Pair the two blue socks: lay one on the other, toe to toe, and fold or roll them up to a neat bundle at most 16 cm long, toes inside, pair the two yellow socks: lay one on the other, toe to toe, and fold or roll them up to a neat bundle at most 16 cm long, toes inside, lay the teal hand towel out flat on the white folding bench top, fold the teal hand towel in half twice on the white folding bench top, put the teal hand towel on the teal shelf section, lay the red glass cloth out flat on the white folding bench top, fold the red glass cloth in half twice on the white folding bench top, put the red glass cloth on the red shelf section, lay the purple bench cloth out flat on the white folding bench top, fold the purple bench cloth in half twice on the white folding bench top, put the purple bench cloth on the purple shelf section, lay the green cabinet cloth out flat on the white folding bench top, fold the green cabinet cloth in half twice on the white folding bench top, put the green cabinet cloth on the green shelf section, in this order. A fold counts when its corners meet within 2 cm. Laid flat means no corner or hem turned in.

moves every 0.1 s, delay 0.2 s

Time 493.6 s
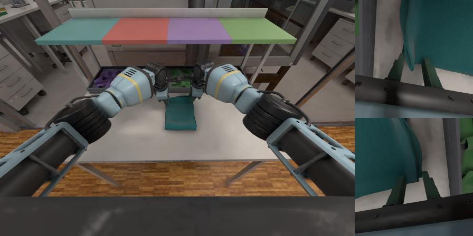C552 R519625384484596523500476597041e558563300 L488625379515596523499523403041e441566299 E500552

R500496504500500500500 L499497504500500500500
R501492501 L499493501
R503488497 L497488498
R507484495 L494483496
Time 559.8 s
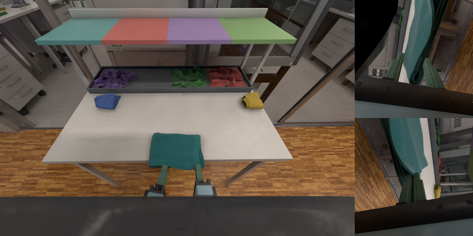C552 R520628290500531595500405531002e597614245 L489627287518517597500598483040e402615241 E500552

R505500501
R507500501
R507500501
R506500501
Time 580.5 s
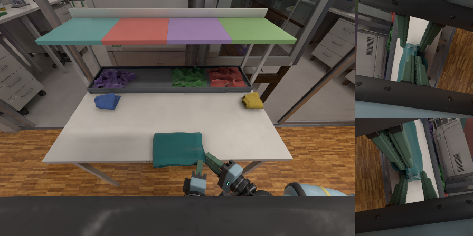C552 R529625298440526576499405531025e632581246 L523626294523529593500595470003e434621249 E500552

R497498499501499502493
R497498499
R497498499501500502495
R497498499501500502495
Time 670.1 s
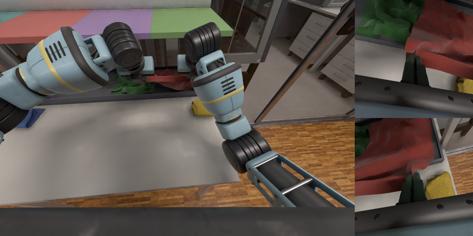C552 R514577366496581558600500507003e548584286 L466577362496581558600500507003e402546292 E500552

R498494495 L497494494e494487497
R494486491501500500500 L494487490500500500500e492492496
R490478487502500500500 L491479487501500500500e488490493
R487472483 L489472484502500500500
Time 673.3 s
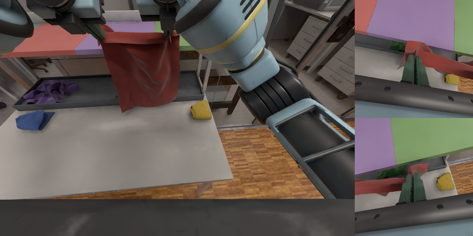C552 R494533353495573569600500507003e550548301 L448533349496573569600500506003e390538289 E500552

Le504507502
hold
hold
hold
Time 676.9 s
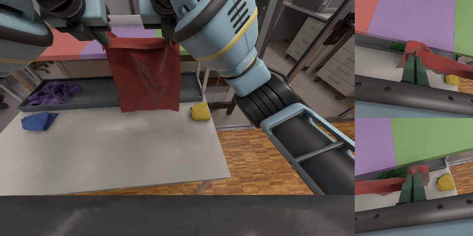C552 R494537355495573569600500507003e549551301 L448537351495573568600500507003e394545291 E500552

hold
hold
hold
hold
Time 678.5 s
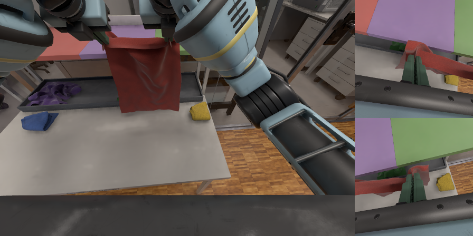C552 R494537355495573569600500507003e549551301 L448537351495573568600500507003e394545291 E500552

B497508501
B496512502
B495516502
B494520502
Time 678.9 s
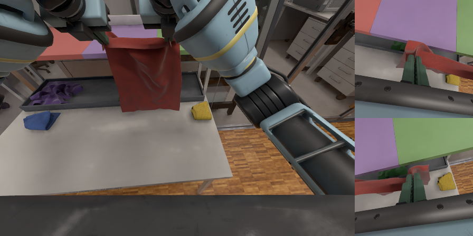C552 R494537355495573569600500507003e550551302 L448537351495573568600500507003e394545292 E500552

B493523503
B492526503
B491529504
B491531504
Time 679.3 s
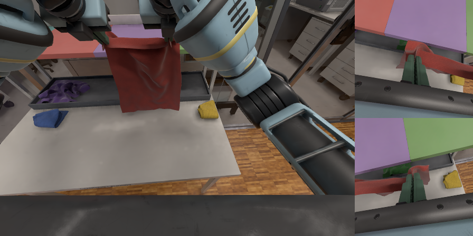C552 R494537355495573569600500507003e551551302 L448537351495573568600500507003e395545292 E500552

B490534504
B489535504
B489537505
B488538505
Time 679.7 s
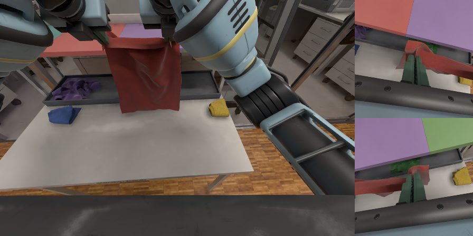C552 R494537355495573569600500507003e551551302 L448537351495573568600500507003e396545292 E500552

B488538505
B488538504
B488538505
B488538505
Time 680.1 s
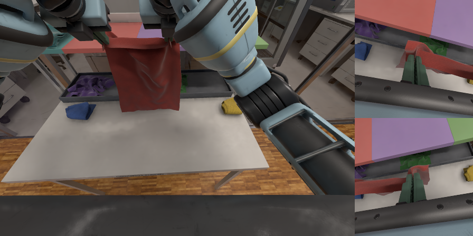C552 R494537355495573569600500507003e552551302 L448537351495573568600500507003e396545292 E500552

B489537505
L500500500 B489537504
B490535504
B490532504
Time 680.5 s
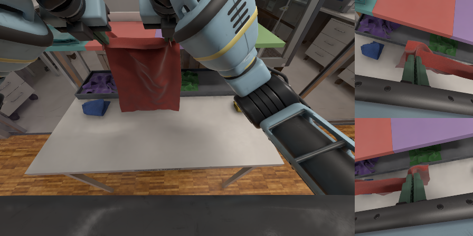C552 R494537355495573569600500507003e552551302 L448537351495573568600500507003e396545292 E500552

B491530504
B491527503
B492524503
B494521503
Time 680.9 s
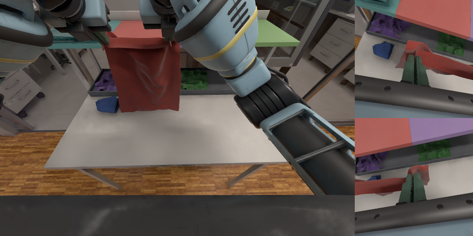C552 R494537355495573569600500507003e551551302 L448537351495573568600500507003e396545292 E500552

B495518502
R501500501499500500500 B496515502
B496511501
B498507501
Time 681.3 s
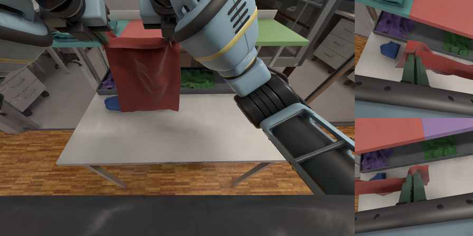C552 R494537355495573569600500507003e550551302 L448537351495573568600500507003e395545292 E500552

hold
hold
R501501501
hold
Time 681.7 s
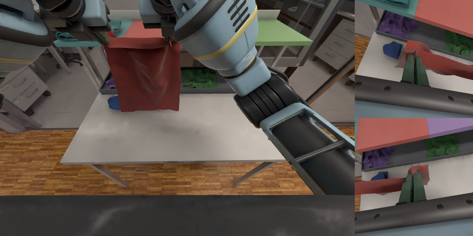C552 R494537355496573568600500507003e549551302 L448537351495573568600500507003e394545291 E500552

hold
hold
hold
hold
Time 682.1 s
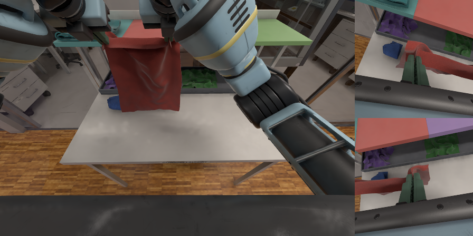C552 R494537355495573568600500507003e549551302 L448537351495573568600500507003e394545291 E500552

hold
hold
hold
hold
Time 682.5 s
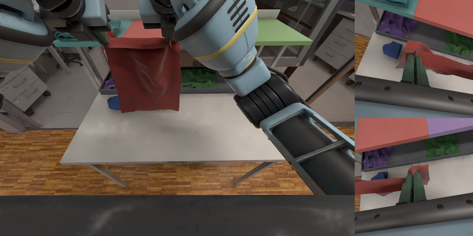C552 R494537355495573568600500507003e549551301 L448537351495573568600500507003e394545291 E500552

hold
hold
hold
hold
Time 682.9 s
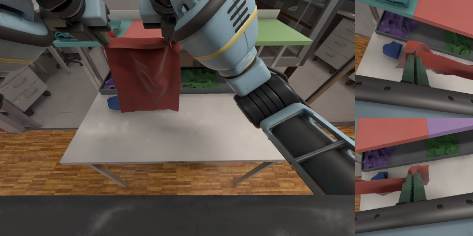C552 R494537355495573568600500507003e549551301 L448537351495573568600500507003e394545291 E500552

hold
hold
hold
hold
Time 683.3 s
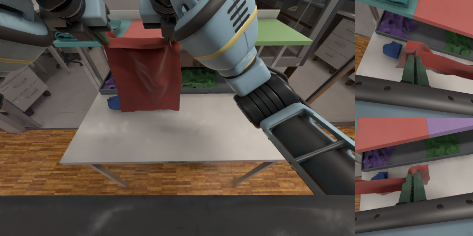C552 R494537355495573568600500507003e549551301 L448537351495573568600500507003e394545291 E500552

hold
hold
R503500502 L502500502
R506500504500501500500 L505500505500501500500e501493501
R510500508 L510500510499502500500e502487501
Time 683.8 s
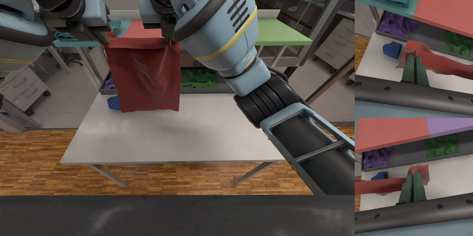C552 R494537355495573568600500507003e549551301 L448537351495573568600500507003e394545291 E500552

R513500511499502500500 L513499514e505485503
R517500514 L516499517499502500500e509485505
R519501516499502500500 L518501519499503500500e514490507
R520498517499502500500 L519498520499503500500
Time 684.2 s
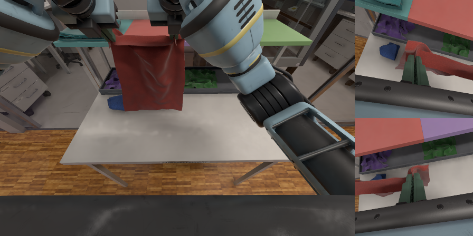C552 R499537359497574567600500505003e551550302 L452537356496574567600500505003e395540292 E500552

R519499516499502500500 L519499519499502500500
R518501516499501500500 L518501519499501500500
R516499515499501500500 L517500518499501500500
R516500515 L516500516
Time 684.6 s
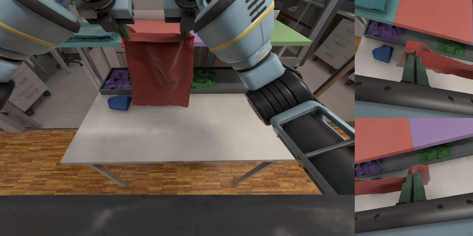C552 R507537366499575566600500502003e556550302 L460537364499576565600500502003e403538296 E500552

R515500515499500500500 L514500515499500500500
R515501515 L514501515499500500500
R515501515498500500500 L515501516499500500500
R514502515 L514502515498500500500
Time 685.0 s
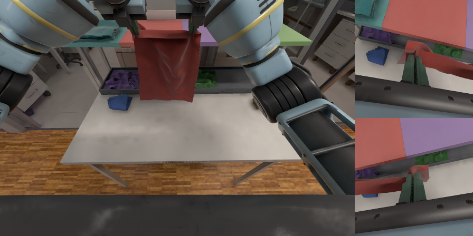C552 R514537373499576565600500501003e559549303 L467538372499577564600500501003e411536299 E500552

R513502515499500499500 L513502514
R512502514499500499500 L511502513499500500500
R510501512499500500500 L509501512499500500500
R507500508499500500500 L507500508
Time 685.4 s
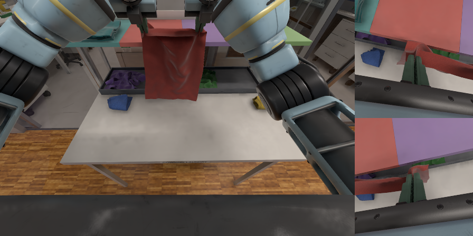C552 R520538379500578563600500501003e561547303 L473539378499579562600500501003e420534301 E500552

R505500505 L505500505
R502500502 L502500502
hold
R500500500 L500500500
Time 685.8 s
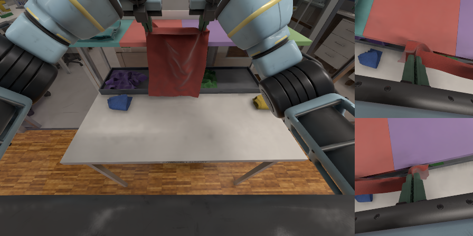C552 R523538382499579562600500501003e562545303 L475539381499579561600500501003e425532302 E500552

hold
hold
hold
hold
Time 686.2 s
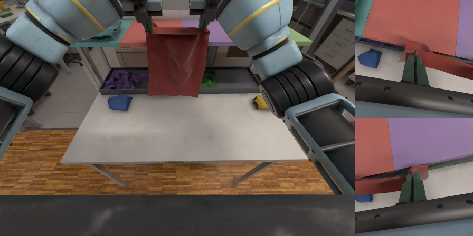C552 R523539383499579562600500501003e562545303 L476539381499579561600500501003e425532302 E500552

hold
hold
hold
hold
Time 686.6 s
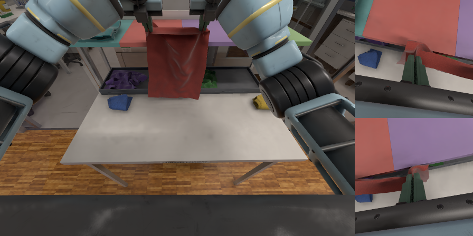C552 R523538383500579562600500501003e562545303 L476539381499579561600500501003e425532302 E500552

hold
hold
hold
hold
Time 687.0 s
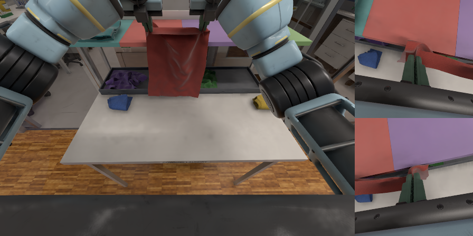C552 R523538383500578562600500501003e562545303 L476539381499579561600500501003e425532302 E500552

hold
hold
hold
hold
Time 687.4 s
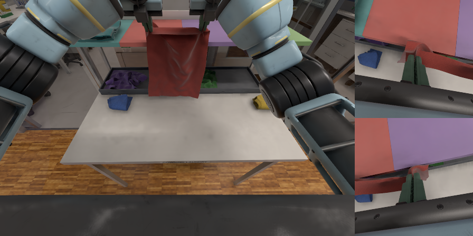C552 R523538383499579562600500501003e562545303 L476539381499579561600500501003e425532302 E500552

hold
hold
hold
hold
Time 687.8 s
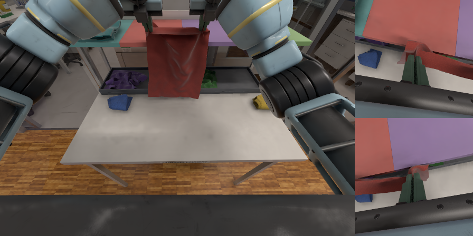C552 R523538383499579562600500501003e562545303 L476539381499579561600500501003e425532302 E500552

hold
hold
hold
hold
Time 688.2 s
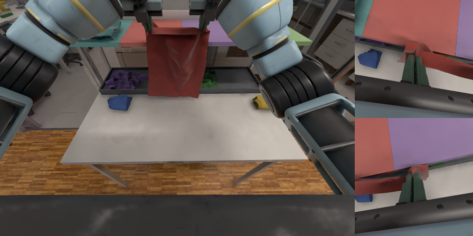C552 R523538383499579562600500501003e562545303 L476539381499579561600500501003e425532302 E500552

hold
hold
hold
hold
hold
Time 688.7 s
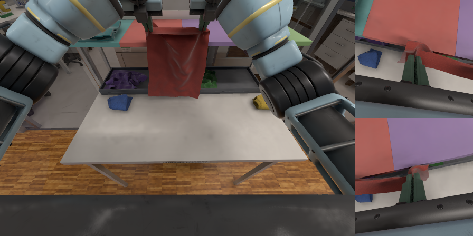C552 R523538383499579562600500501003e562545303 L476539381499579561600500501003e425532302 E500552

L500501500
R500504497499500500500 L501504498499500500500
R500508494 L501508495
R501513492498500500500 L501511493499500499500
R501515491498500500500 L501513491498500499500
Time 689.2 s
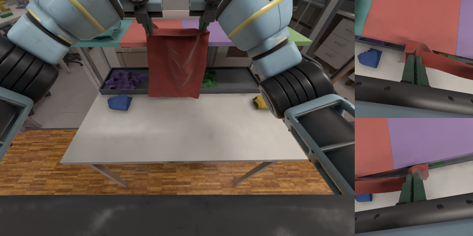C552 R523540382499579561600500501003e562545303 L476540381499580560600500501003e425533302 E500552

R500514490 L500513490
R499513489499500500500 L500512489e491506499
R499512487498500500500 L500512488499500500500e490506499
R500512487 L500513487
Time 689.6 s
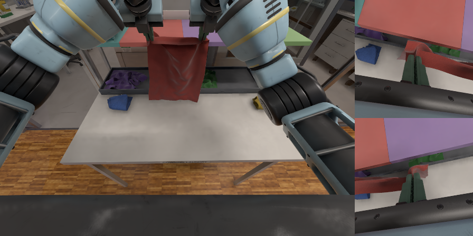C552 R523545378499580560600500501003e564551303 L476545377500581559600499501003e423537302 E500552

R501514489 L500514488
R500512490499500500500 L501512490499500500500
R500515490 L500515491
R500516492499500500500 L500517492498500500500
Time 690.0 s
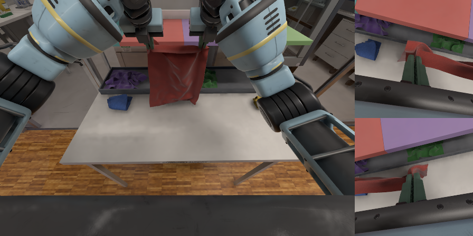C552 R523550372499581559600500501003e566557302 L476550371500581559600499501003e418540301 E500552

R500515494499500500500 L500515494
R500512496499500500500 L501512495
R500507498499500500500 L500507498
hold
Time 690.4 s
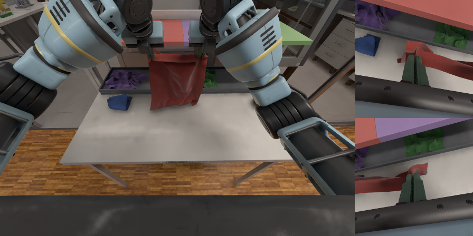C552 R523557369499582558600500501003e567563300 L476557368500582557600499501003e416544301 E500552

L500500500499500500500
hold
hold
hold
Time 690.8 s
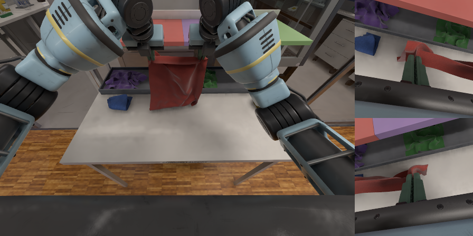C552 R523558369499582557600500501003e568564300 L476558368500583556600499501003e416545301 E500552

hold
hold
hold
hold
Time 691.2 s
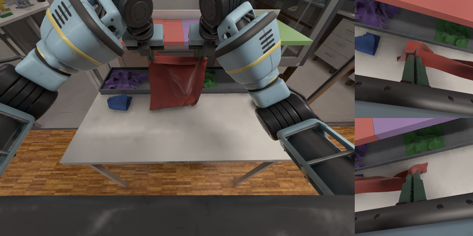C552 R523558369499582557600500501003e568564300 L476558368500583556600499501003e416545301 E500552

hold
hold
hold
hold
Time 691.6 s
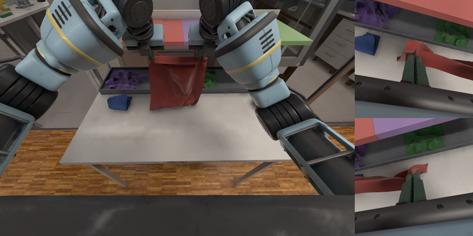C552 R523558369499582557600500501003e568564300 L476558368500583556600499501003e416545301 E500552

hold
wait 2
R500497499 L500500499
R500493498501500500500 L499499498
R499487496502500500500e502492502 L499498497501500501500
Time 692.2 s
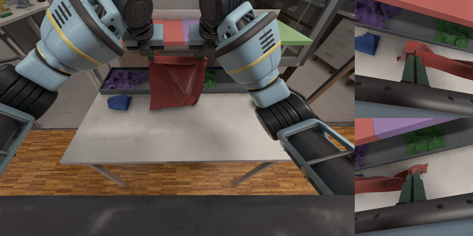C552 R523558369499582557600500501003e568564300 L476558368500583556600499501003e416545301 E500552

R498482495502500500500 L500497496
R498479495502500500500 L500497496501499500500
R498479495503500500500 L500497496
R498479495503500500500e503486502 L500497496501500500500
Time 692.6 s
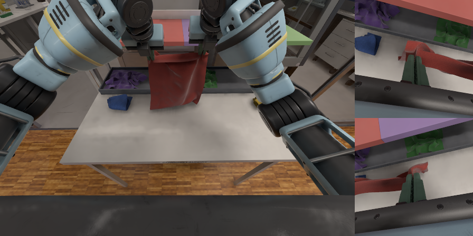C552 R522552367499581559600500501003e568561301 L476557366499582557600500501003e416545301 E500552

R498481495503500500500e507482502 L500497495
R499485496e507484502 L500498496
R499491497501500500500e505490501 L500499498
R500496499e503495501
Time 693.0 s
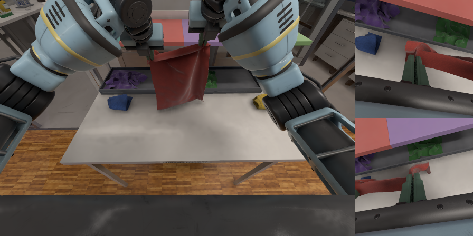C552 R522543365499578563600500501003e569555302 L476556365499581558600500501003e415545301 E500552

hold
hold
hold
hold
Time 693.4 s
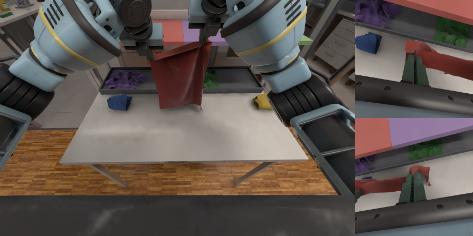C552 R521541364499578563600500501003e570552302 L476555364499582558600500501003e415545300 E500552

hold
hold
hold
hold
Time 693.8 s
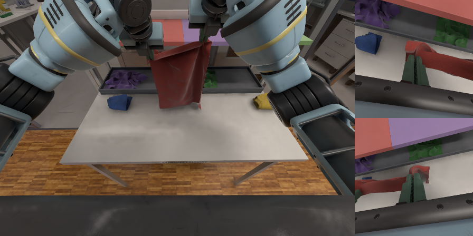C552 R521541364499578563600500501003e570552302 L476555364499582558600500501003e415545300 E500552

hold
hold
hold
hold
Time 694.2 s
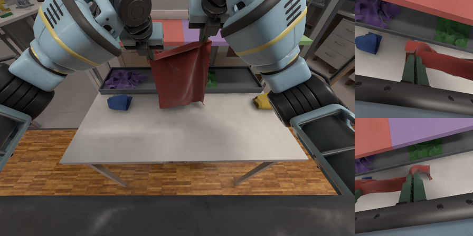C552 R521541364499578563600500501003e570552302 L476555364499582558600500501003e415545300 E500552

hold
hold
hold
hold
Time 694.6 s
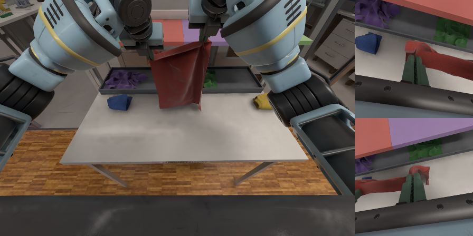C552 R521541364499578563600500501003e570552302 L476555364499582558600500501003e415545300 E500552

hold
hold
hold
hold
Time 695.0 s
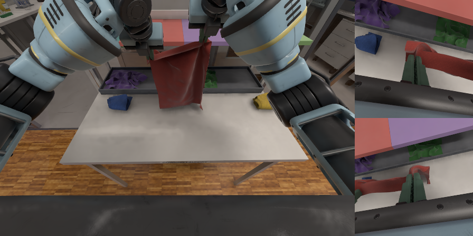C552 R521541364499578563600500501003e570552302 L476555364499582558600500501003e415545300 E500552

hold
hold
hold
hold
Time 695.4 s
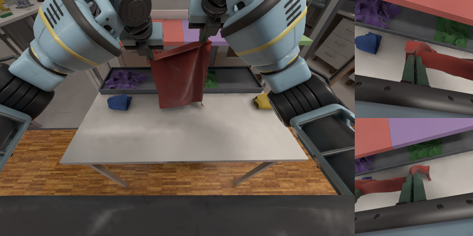C552 R521541364499578563600500501003e570552302 L476555364499582558600500501003e415545300 E500552

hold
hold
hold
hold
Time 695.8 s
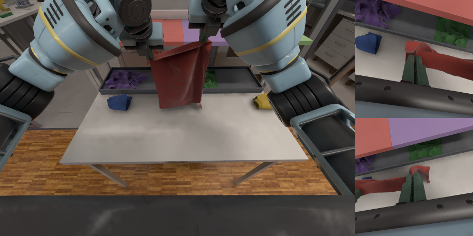C552 R521541364499578563600500501003e570552302 L476555364499582558600500501003e415545300 E500552

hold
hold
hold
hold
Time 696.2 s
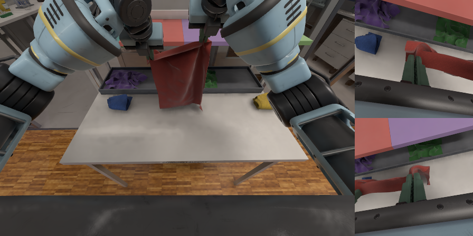C552 R521541364499578563600500501003e570552302 L476555364499582558600500501003e415545300 E500552

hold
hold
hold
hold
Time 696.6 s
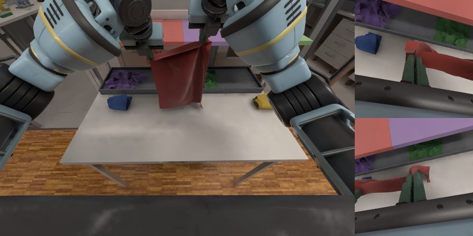C552 R521541364499578563600500501003e570552302 L476555364499582558600500501003e415545300 E500552

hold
R500500501500501500500 L500498501501499500500
R500499502500502501500e503495500 L500497502
R500498503500503503500e504492500 L500495503500498499500
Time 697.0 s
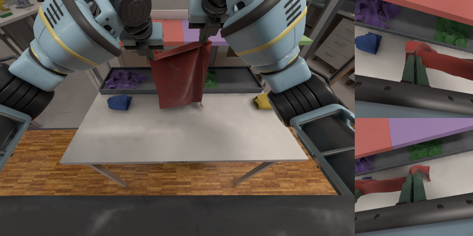C552 R521541364499578563600500501003e570552302 L476555364499581558600500501003e415545300 E500552

R501498505500504504500e503493500 L500492505500497498500
R500498508499506505500e498495501 L500489507501497497500
R501498509499507505500 L499488509501496497500
R501496510500508506500 L499486510500495496500
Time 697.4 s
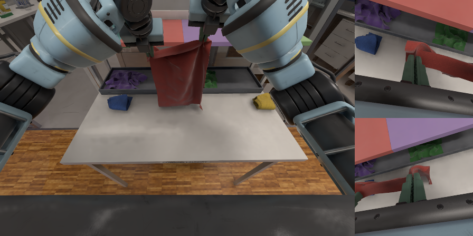C552 R522541366499578563600505496003e571550302 L476553366499581558600498505003e416543301 E500552

R501495510500508507500 L500484510501495496500
R501496511499509507500 L501485510501495496500
R501496511499509507500 L500485511501494496500
R501496511500509507500 L499484511501494496500
